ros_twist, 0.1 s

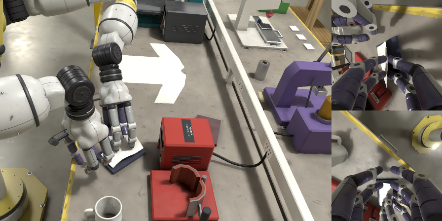R 756 45 959, 2 11 -99, -98 21 0, 23, tips 30 -24 235, 29 24 235, -29 25 235, -29 -25 234. L 775 196 931, 53 -36 -76, -64 42 -64, 0, tips 30 12 235, 29 -13 236, -29 -13 236, -29 12 236. Camera 1296 -502 1842, -35 68 -64, 83 54 12

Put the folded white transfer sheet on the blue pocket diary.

right_twist: {linear: {x: 0.000, y: -0.001, z: 0.000}, angular: {x: 0.00, y: 0.00, z: 0.00}}
right_gripper: {position: 0.023}
right_thumb: {thumb_x: 0.000, thumb_y: 0.000, thumb_z: 0.000}
right_index: {index_x: 0.000, index_y: 0.000, index_z: 0.000}
right_middle: {middle_x: 0.000, middle_y: 0.000, middle_z: 0.000}
right_ring: {ring_x: 0.000, ring_y: 0.000, ring_z: 0.000}
left_twist: {linear: {x: -0.010, y: 0.002, z: -0.012}, angular: {x: 0.08, y: 0.10, z: -0.01}}
left_gripper: {position: 0.000}
left_thumb: {thumb_x: 0.000, thumb_y: 0.000, thumb_z: 0.000}
left_index: {index_x: 0.000, index_y: 0.000, index_z: 0.000}
left_middle: {middle_x: 0.000, middle_y: 0.000, middle_z: 0.000}
left_ring: {ring_x: 0.000, ring_y: 0.000, ring_z: 0.000}
